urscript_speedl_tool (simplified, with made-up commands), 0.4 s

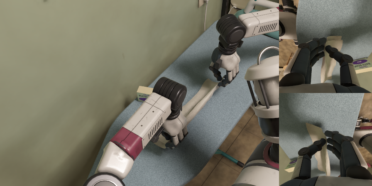R 213 834 754, -2 100 3, 76 3 -65, 1, tips 0 -8 143, 23 7 145, 0 11 147, -23 8 145. L 6 835 511, -2 100 2, -76 -3 65, 1, tips 0 8 143, 23 -6 146, 0 -10 147, -23 -6 145. Camera 1796, -9 76 65, 99 11 0

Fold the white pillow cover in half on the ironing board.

right: speedl(in_tool([-0.001, 0.119, 0.076, 0.24, 0.00, 0.00]), a=5)
right: rq_move(255)
right: set_thumb([0.000, 0.000, 0.000])
right: set_index([0.000, 0.000, 0.000])
right: set_middle([0.000, 0.000, 0.000])
right: set_ring([0.000, 0.000, 0.000])
left: speedl(in_tool([0.001, -0.122, 0.077, -0.24, 0.01, 0.00]), a=5)
left: rq_move(255)
left: set_thumb([0.000, 0.000, 0.000])
left: set_index([0.000, 0.000, 0.000])
left: set_middle([0.000, 0.000, 0.000])
left: set_ring([0.000, 0.000, 0.000])
